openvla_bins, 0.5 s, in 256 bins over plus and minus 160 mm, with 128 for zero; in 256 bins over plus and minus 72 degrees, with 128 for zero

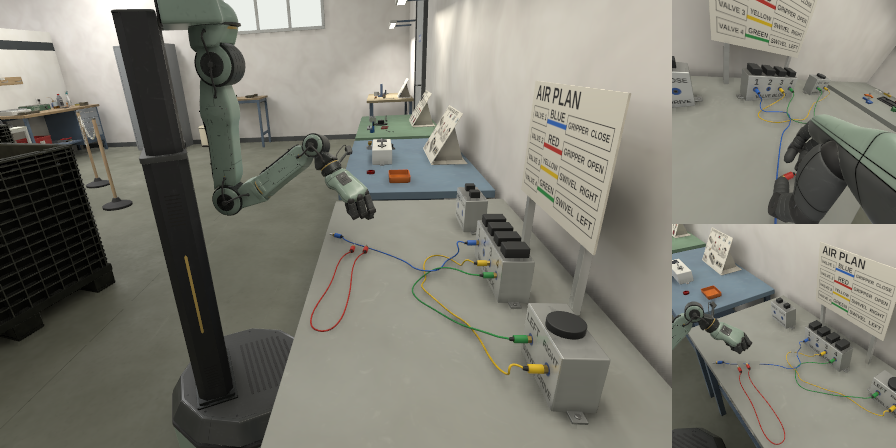R 83 -21 1213, 28 82 50, 51 32 -80, 13, tips 22 33 129, 23 79 131, 8 52 90, -13 48 80. Base. Camera 1343, -5 -92 -38

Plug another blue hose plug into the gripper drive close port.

109 142 141 127 77 105 29 128 128 128 128 128 128 128 128 128 128 128 128 128 128 128
